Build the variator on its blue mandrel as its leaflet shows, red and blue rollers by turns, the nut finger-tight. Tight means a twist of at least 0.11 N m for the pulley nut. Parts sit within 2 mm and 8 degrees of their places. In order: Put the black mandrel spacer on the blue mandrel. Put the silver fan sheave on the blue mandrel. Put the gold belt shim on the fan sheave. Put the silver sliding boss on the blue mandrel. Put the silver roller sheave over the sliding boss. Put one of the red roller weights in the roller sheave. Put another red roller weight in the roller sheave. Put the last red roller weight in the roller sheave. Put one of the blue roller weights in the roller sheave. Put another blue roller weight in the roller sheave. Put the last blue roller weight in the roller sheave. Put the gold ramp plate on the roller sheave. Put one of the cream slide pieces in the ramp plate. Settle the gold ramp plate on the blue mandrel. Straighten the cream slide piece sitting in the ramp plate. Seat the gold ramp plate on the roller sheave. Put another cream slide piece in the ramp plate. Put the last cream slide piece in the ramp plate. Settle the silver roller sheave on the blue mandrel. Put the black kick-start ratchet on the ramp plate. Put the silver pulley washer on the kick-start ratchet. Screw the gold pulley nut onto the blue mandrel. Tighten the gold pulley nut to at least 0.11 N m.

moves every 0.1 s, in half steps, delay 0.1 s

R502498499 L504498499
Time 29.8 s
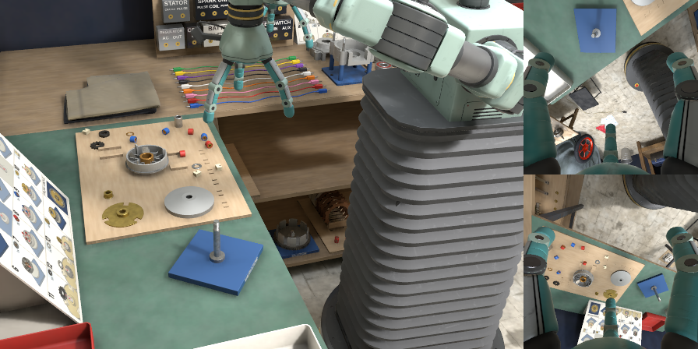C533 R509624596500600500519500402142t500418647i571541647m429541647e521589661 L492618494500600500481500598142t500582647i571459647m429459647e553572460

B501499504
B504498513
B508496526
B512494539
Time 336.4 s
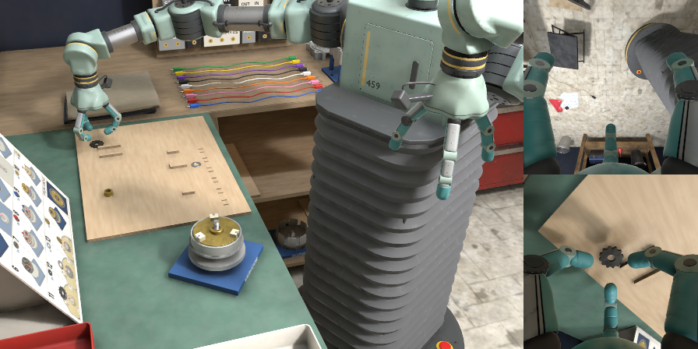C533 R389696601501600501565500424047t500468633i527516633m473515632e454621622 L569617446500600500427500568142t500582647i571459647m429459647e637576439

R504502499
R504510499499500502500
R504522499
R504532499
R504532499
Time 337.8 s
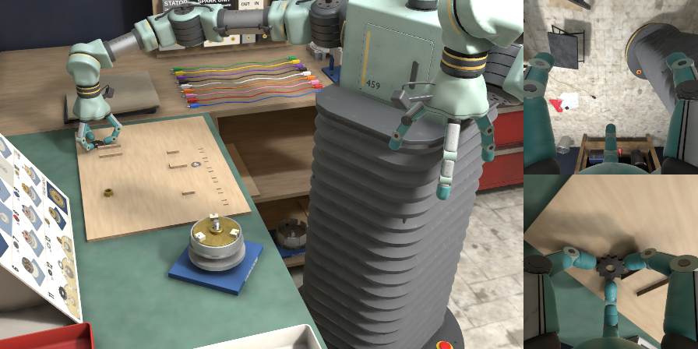C533 R389703601500600500565500424037t500473633i522513633m477513633e454624621 L569617446500600500427500568142t500582647i571459647m429459647e637576439

Ri495497500
Rt500504500i495497500m505497500
Rt500499500i499500500m501500500
Rt500501498i496498497m504498497
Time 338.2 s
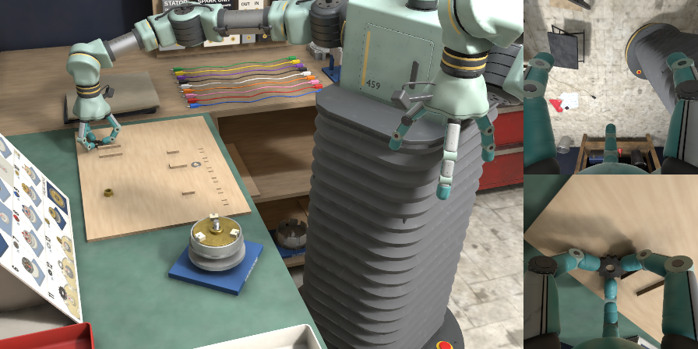C533 R389702601500600500565500424029t500477633i519511634m480511634e455624621 L569617446500600500427500568142t500582647i571459647m429459647e637576439

R502498501t500504497i492496495m508496495
Rt500504497i493496495m507496495
Rt500504498
hold
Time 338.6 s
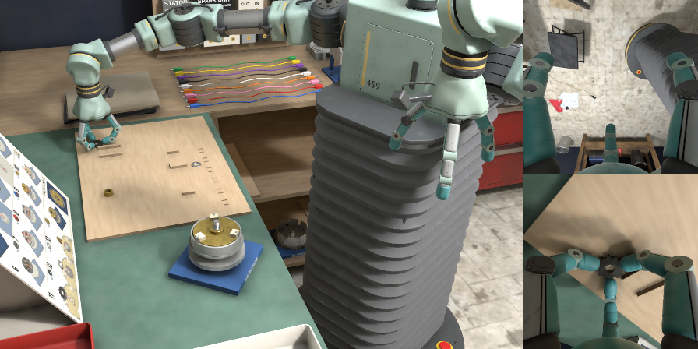C533 R389703601500600500565500424029t500476632i519511633m480510633e455624621 L569617446500600500427500568142t500582647i571459647m429459647e637576439

Ri494496496m507497496
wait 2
R504492499
R504484499
R502472499e497482497
R502462499
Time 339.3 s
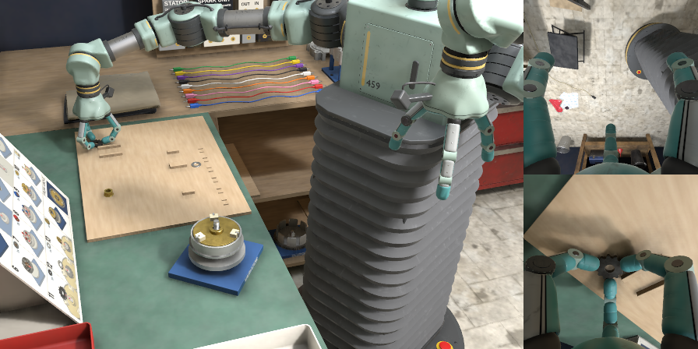C533 R389702601500600500565500424029t500476632i519511633m480510633e455623621 L569617446500600500427500568142t500582647i571459647m429459647e637576439

R502462499
R504470501
hold
hold
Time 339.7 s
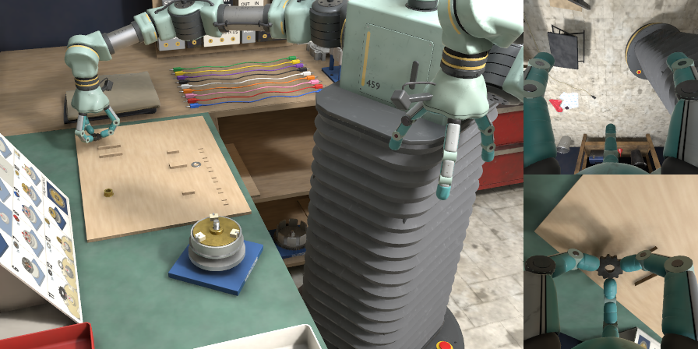C533 R389697601500600500565500424029t500476632i519511633m480510633e455620623 L569617446500600500427500568142t500582647i571459647m429459647e637576439

hold
hold
R511478489
R522458473500498500500i495495496
R545424444500494500500
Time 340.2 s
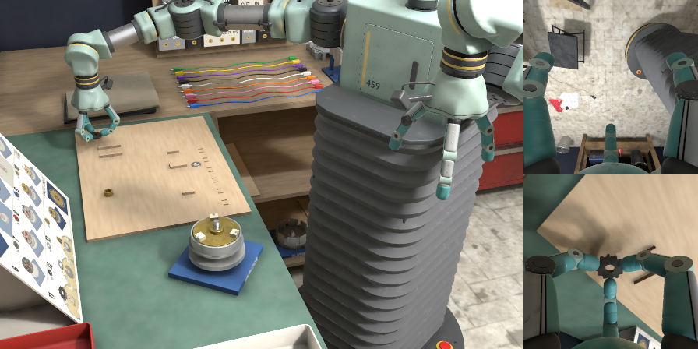C533 R390695600500600500565500424029t500476632i519511633m480510633e455619624 L569617446500600500427500568142t500582647i571459647m429459647e637576439

R567398416500490500500
R588390389500488500500
R601402374500488500500t500505497i494495496m508497496
R607434366500486500500t500506496i493494495m509496495
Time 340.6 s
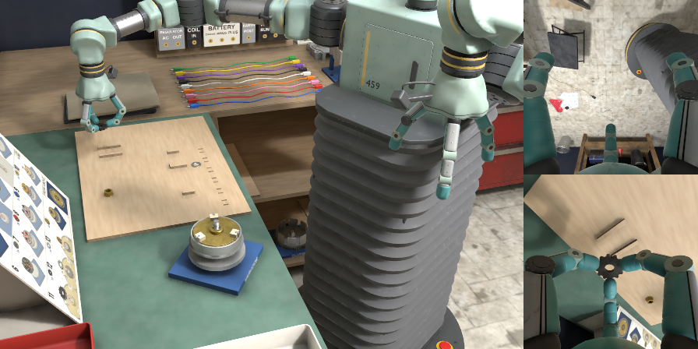C533 R401680586500600500569500427029t500476633i519510633m480510633e456612629 L569617446500600500427500568142t500582647i571459647m429459647e637576439

R608464363499486498500t500507496i492494495m510496495
R608486363499484498500
R608494363499486498500
R610496363499486498500t500505497i493494496m508496496
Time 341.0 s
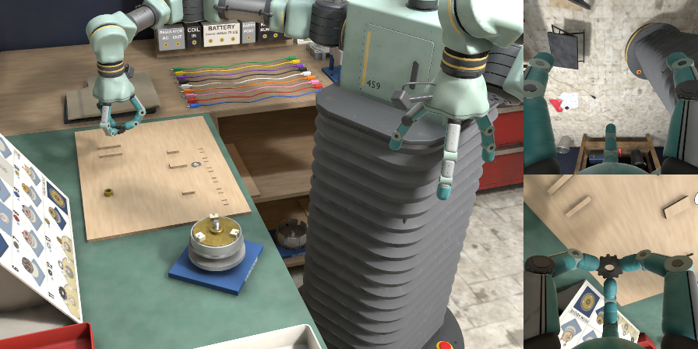C533 R418674563500600500574501433029t500476632i519510633m480511633e454611622 L569617446500600500427500568142t500582647i571459647m429459647e637576439

R611496365499486498500i495495496m507497496e477498407
R609496365499484498500e480498396
R609498365499484498500e484496386
R609500365499484498500
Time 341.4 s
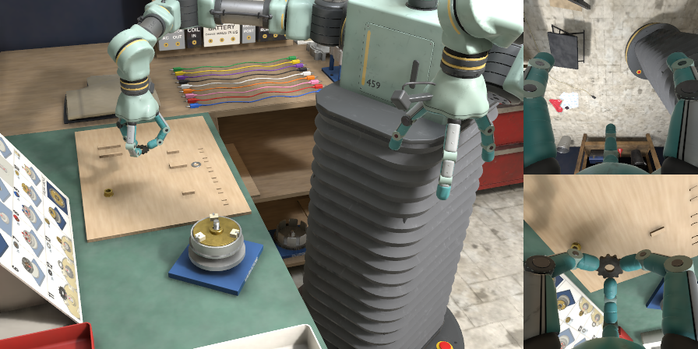C533 R436673540500600501580500440029t500476632i519510633m481511633e451610606 L569617446500600500427500568142t500582647i571459647m429459647e637575438

R608498363500486500500
R608496363500486500500
R609496365500486500500
R609496365499486498500
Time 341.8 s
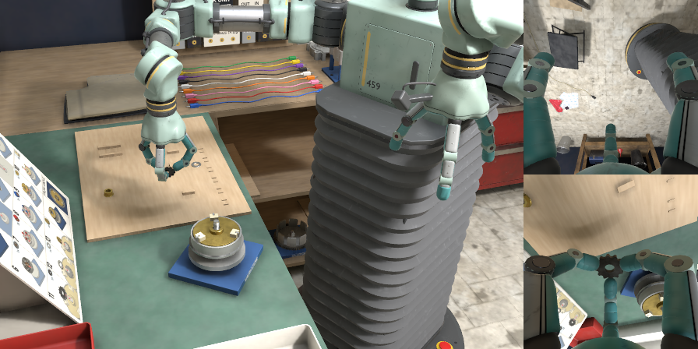C533 R454674516500600501585500447029t500476632i519510633m481511633e451611583 L569617446500600500427500568142t500582647i571459647m429459647e637575439

R608498368499486498500
R601498374498486499500
R592498386498486501500
R569500415498490501500
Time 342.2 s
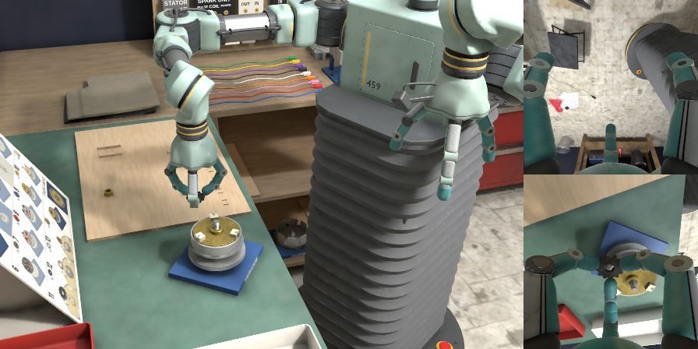C533 R472674494501600501589500454029t500476632i519510633m481511633e457611560 L569617445500600500427500568142t500582647i571459647m429459647e637575439

R546504446
R522504475
R510500491
R502498499
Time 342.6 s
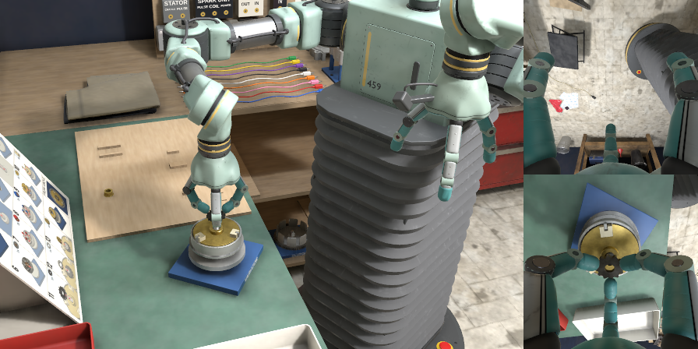C533 R479675484501600501590500457029t500476632i519510633m481511633e461612552 L569617445500600500427500568142t500582647i571459647m429459647e637575439

hold
hold
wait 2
R499498504
R498500507
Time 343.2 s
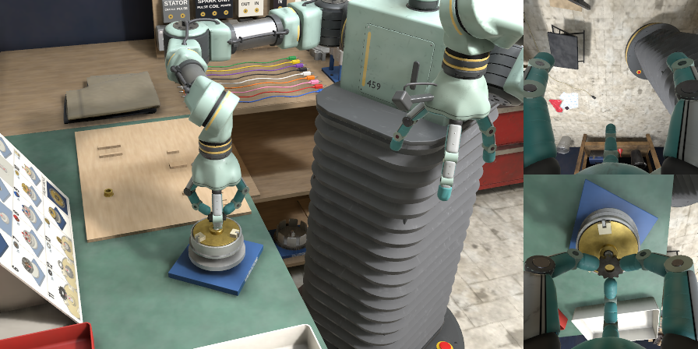C533 R480675484501600501590500457029t500476632i519510633m481511633e461612552 L569617445500600500427500568142t500582647i571459647m429459647e637576439

hold
Ri495496497m506496496
hold
hold
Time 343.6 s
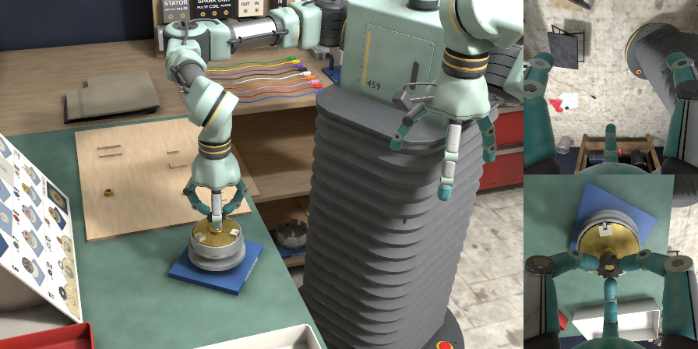C533 R479675484501600501590500457029t500476632i519510633m481511633e461612552 L569617445500600500427500568142t500582647i571459647m429459647e637576439

hold
R500500506498500501500
R500502506
R500506506
R501508504
R501510504
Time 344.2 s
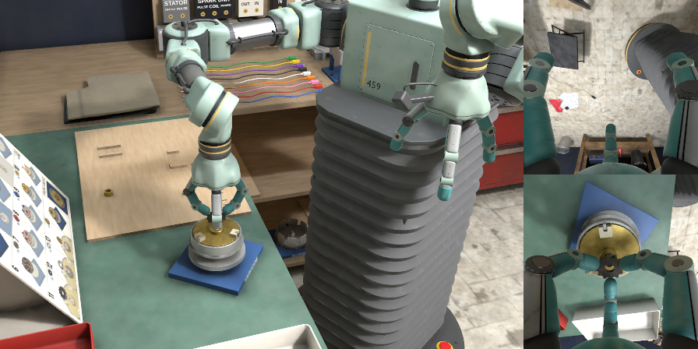C533 R479676485501600500590500457029t500476632i519510633m481511633e460613553 L569617445500600500427500568142t500582647i571459647m429459647e637576439

R501510502
R501510502
R501512504
R501510504
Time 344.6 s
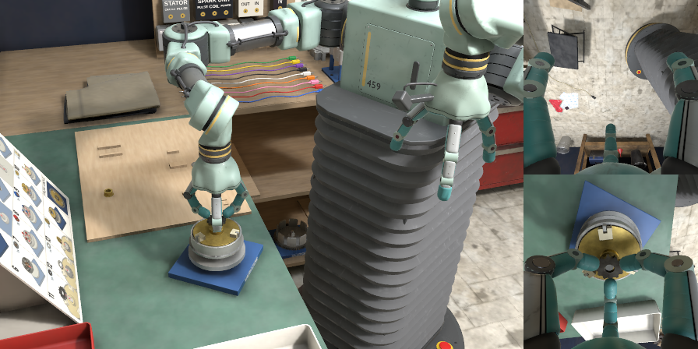C533 R479678485501600500590500457029t500476632i519510633m480511633e460615553 L569617445500600500427500568142t500582647i571459647m429459647e637576439

R501510504
R501510504
R501510504
hold
